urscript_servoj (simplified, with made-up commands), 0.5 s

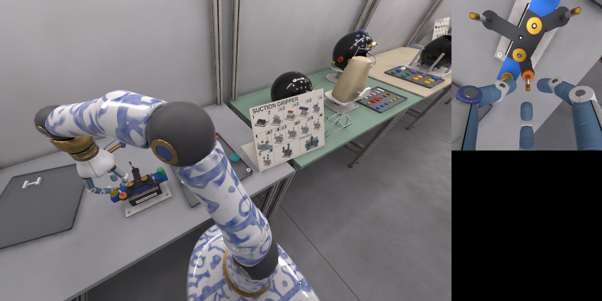R joints -23 22 17 86 -7 72 -137, 449 280 179, 1 1 -100, -100 4 -1, 33, tips 0 -24 147, 21 12 146, -21 12 147. Torso joints 513. Base. Head -30 47. Camera 8 111 657, 59 -34 -73, -50 -87 0
servoj([-0.3969, 0.3905, 0.3032, 1.4972, -0.1179, 1.2645, -2.3932])
rq_move(196)
set_thumb([0.000, -0.024, 0.147])
set_index([0.021, 0.012, 0.146])
set_middle([-0.021, 0.012, 0.147])
set_torso([0.513])
set_base([0.000, 0.000, 0.0000])
set_head([-0.5244, 0.8193])

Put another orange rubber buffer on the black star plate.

servoj([-0.2402, 0.4214, 0.2575, 1.4161, -0.1069, 1.3174, -2.5517])
rq_move(194)
set_thumb([0.000, -0.025, 0.147])
set_index([0.022, 0.013, 0.146])
set_base([0.000, 0.000, -0.0001])
